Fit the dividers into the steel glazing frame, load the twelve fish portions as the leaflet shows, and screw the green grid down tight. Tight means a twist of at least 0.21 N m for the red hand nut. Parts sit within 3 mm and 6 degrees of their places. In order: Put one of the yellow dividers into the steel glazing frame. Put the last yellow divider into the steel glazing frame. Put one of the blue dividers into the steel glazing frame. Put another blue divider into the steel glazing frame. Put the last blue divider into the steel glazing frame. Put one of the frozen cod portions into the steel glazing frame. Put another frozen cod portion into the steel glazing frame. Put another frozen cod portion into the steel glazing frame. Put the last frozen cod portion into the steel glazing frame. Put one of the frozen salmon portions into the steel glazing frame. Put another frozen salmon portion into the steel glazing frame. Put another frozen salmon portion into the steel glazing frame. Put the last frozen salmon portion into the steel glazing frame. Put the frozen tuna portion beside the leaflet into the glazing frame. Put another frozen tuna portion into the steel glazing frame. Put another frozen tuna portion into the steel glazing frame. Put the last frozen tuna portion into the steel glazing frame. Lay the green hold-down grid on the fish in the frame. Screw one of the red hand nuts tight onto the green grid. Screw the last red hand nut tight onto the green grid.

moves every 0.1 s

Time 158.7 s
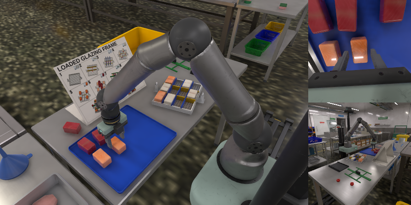C541 R460680395499600500566500575055e522558376

R500506500
hold
R501501500
hold
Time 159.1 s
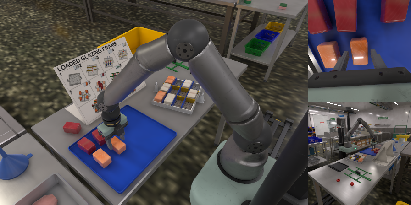C541 R460682395499600500566501575055e521559376

R500500500
R500500500500500500497
R500500500500500500496
hold
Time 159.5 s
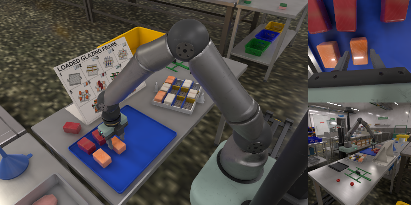C541 R460682395499600500566501575051e521559376

R500500500500500500497
hold
R500500500500500500497
hold
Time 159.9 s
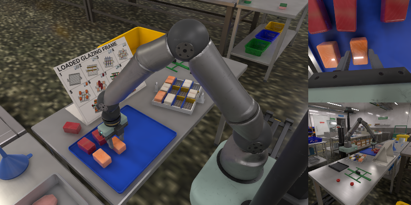C541 R460682395499600500566501575045e521559376

R500500500500500500497
hold
R500500500500500500497
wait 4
R500497500
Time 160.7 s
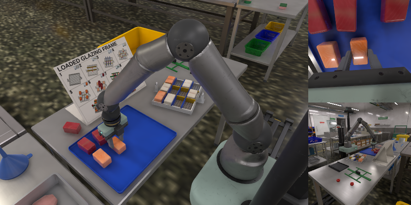C541 R460682395499600500566501575041e521559376

R500493500
R501488499
R502484500
R503477502
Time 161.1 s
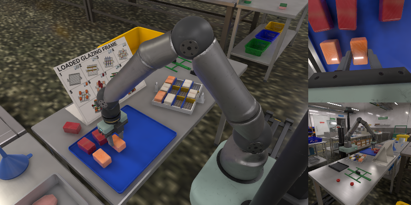C541 R460677395499600500566501575041e524557375

R506472506
R514473516500501500500
R523477526500502500500
R529484532500505499500
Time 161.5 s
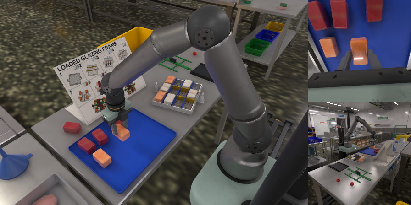C541 R466666402499600500567501574041e533551376

R531491534500508500500
R533496536500511500500
R535498537500513500500
R536498534500515500500e512495505
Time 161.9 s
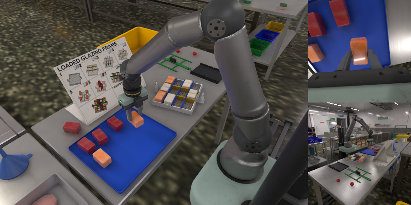C541 R481663417499600500578501563041e541548380

R537498532500516499500
R536499533500516499500
R535501536500516500500
R535502535500516500500
